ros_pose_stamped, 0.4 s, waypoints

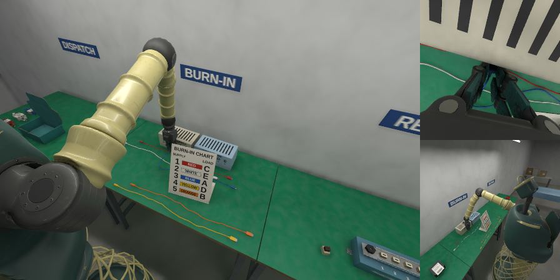R 777 -229 66, 0 0 -100, -31 -95 0, 15. Base. Camera -126 -536 945, 76 4 -65, 10 -99 5
pose: {position: {x: 0.7767, y: -0.2288, z: 0.0664}, orientation: {x: 0.987, y: -0.158, z: -0.001, w: 0.000}}
gripper: {position: 0.0149}
base: {forward: 0.0000, left: 0.0000, turn_left: 0.000}

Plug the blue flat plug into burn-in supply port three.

pose: {position: {x: 0.7803, y: -0.2303, z: 0.0657}, orientation: {x: 0.987, y: -0.158, z: -0.001, w: 0.000}}
gripper: {position: 0.0001}
base: {forward: 0.0001, left: 0.0000, turn_left: 0.000}
